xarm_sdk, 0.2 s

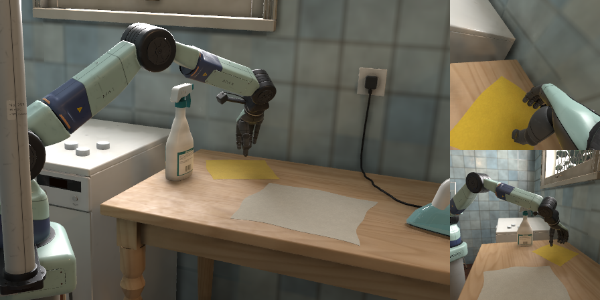R 300 -672 70, 0 0 -100, 97 -26 0, 60, tips 15 9 125, 21 84 126, 4 84 125, -12 84 122, -27 85 109. Camera -1139 32 489, 88 -39 -26, -40 -92 4
arm.set_servo_cartesian([300.1, -671.6, 69.8, -179.8, -0.2, 75.2])
arm.set_gripper_position(532)
arm.move_thumb(15.2, 8.7, 124.8)
arm.move_index(20.7, 84.1, 125.6)
arm.move_middle(4.2, 83.5, 125.2)
arm.move_ring(-12.2, 83.8, 121.6)
arm.move_little(-27.4, 85.5, 109.0)

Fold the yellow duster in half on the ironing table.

arm.set_servo_cartesian([310.5, -672.0, 41.5, -179.9, -0.1, 75.2])
arm.set_gripper_position(490)
arm.move_thumb(15.2, 10.4, 124.8)
arm.move_index(20.6, 83.7, 125.6)
arm.move_middle(4.2, 82.6, 125.2)
arm.move_ring(-12.2, 83.5, 121.6)
